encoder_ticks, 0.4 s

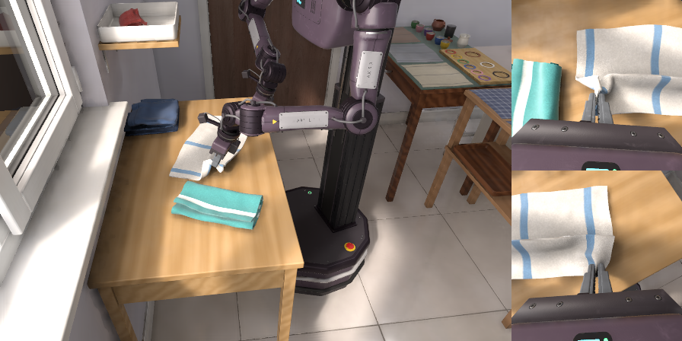R joints 18 45 -86 120 -4 -89 127, 261 -136 815, 33 -26 -91, -62 -78 0, 5. L joints 5 17 -21 93 -52 -60 37, 466 88 817, 27 -24 -93, -64 -77 1, 4. Torso joints 823. Base. Camera 707 1032 1577, -29 -72 -64, -93 37 0
2251,2562,1068,3412,2002,1030,3495,5,2109,2238,1808,3109,1453,1369,2465,4,823,0,0,2048

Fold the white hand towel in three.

2221,2529,1064,3360,2013,1073,3493,7,2093,2260,1794,3084,1472,1375,2449,0,823,0,0,2048
